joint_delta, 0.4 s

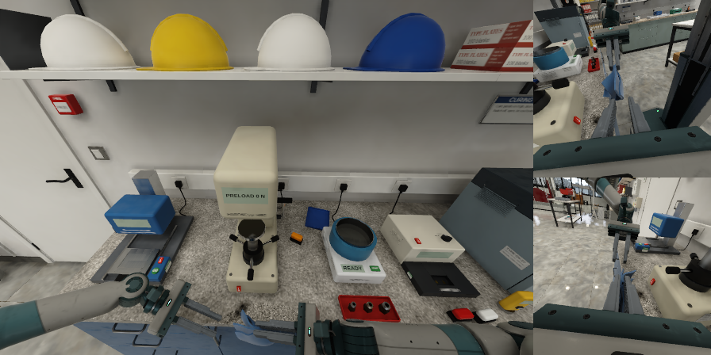R joints 34 48 -92 134 9 -21 26, 317 29 1014, 17 90 -40, 98 -19 0, 9. L joints 29 67 -72 117 123 -41 -94, 330 166 987, -16 -87 -47, -98 17 1, 28. Torso joints 915. Camera 143 4 1658, 83 2 -56, 3 -100 0

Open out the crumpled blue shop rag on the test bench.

R508497498499531499472497
